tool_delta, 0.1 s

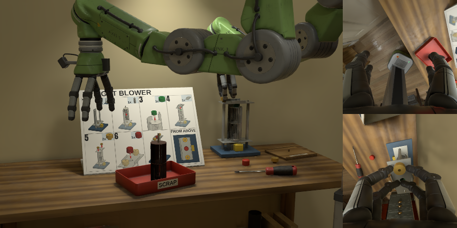R 218 219 1608, 15 99 1, -9 0 100, 26, tips 18 -21 147, 18 21 147, -18 8 142, -18 -7 143. L -201 185 1074, 0 100 0, 30 0 96, 126, tips 18 74 147, 18 -74 147, -18 -74 147, -18 74 147. Base. Camera 1298, 0 18 98, 100 0 0

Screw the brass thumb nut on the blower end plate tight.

R502508498492500446511t500493500i500506500m500512502r500486502 L500500500 B500500500
